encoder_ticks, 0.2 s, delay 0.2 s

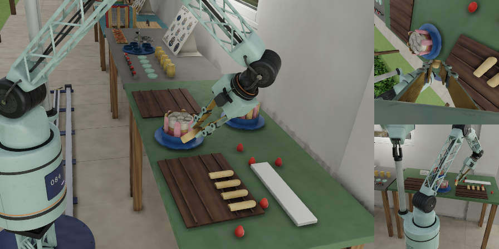R joints -1 37 94 15 82 -57, 664 94 140, -53 25 -81, 61 -54 -57, 25. Torso joints 15. Base. Camera 837 -995 743, -17 86 -47, 97 23 7
2040,2474,3117,2218,2981,1395,25,15,0,0,2048

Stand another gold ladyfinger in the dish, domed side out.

2102,2388,3272,2353,2865,1224,21,15,0,0,2048
